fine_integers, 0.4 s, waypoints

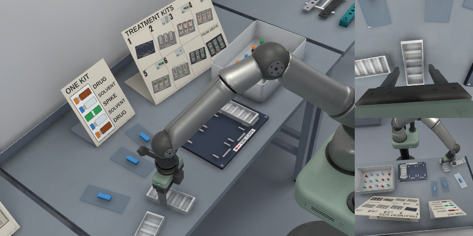R 413 455 48, 0 0 -100, 22 -98 0, 78. Camera -238 1083 1312, 48 -50 -72, -77 -64 -6
41258,45546,4763,-31217,-3404,-70,7794

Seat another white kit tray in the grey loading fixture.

41337,45536,1863,-31221,-3407,-67,7794
